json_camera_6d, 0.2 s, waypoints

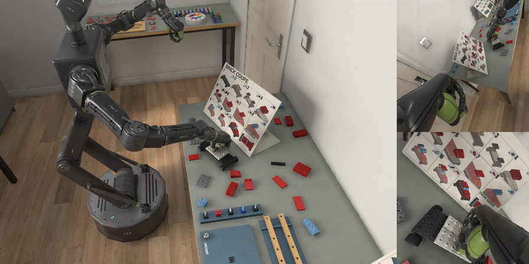R 104 80 1418, 7 74 67, 80 -45 41, 8, tips 17 31 107, 18 62 107, 6 45 62, -10 43 56, -22 42 51. L -120 -486 1628, 5 74 67, -85 -32 42, 0, tips 17 -42 106, 20 -51 108, 7 -45 64, -10 -42 57, -21 -42 52. Base. Camera 1061, -5 -74 -68
{"right": {"position": [0.104, 0.080, 1.418], "rotation": [-0.598, -0.504, 0.623, 0.798, -0.446, 0.406], "gripper": 0.008, "thumb": [0.017, 0.031, 0.107], "index": [0.018, 0.062, 0.107], "middle": [0.006, 0.045, 0.062], "ring": [-0.010, 0.043, 0.056], "little": [-0.022, 0.042, 0.051]}, "left": {"position": [-0.120, -0.486, 1.628], "rotation": [-0.529, 0.592, -0.608, -0.847, -0.323, 0.423], "gripper": 0.000, "thumb": [0.017, -0.042, 0.106], "index": [0.020, -0.051, 0.108], "middle": [0.007, -0.045, 0.064], "ring": [-0.010, -0.042, 0.057], "little": [-0.021, -0.042, 0.052]}, "base": [0.000, 0.000, 0.000]}

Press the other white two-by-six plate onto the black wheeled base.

{"right": {"position": [0.104, 0.078, 1.416], "rotation": [-0.586, -0.490, 0.645, 0.806, -0.436, 0.401], "gripper": 0.000, "thumb": [0.018, 0.036, 0.104], "index": [0.019, 0.057, 0.105], "middle": [0.006, 0.044, 0.063], "ring": [-0.011, 0.043, 0.056], "little": [-0.022, 0.042, 0.051]}, "left": {"position": [-0.120, -0.486, 1.628], "rotation": [-0.529, 0.592, -0.607, -0.847, -0.323, 0.423], "gripper": 0.000, "thumb": [0.021, -0.062, 0.091], "index": [0.023, -0.032, 0.093], "middle": [0.007, -0.045, 0.064], "ring": [-0.010, -0.042, 0.057], "little": [-0.022, -0.042, 0.052]}, "base": [0.000, 0.000, 0.000]}
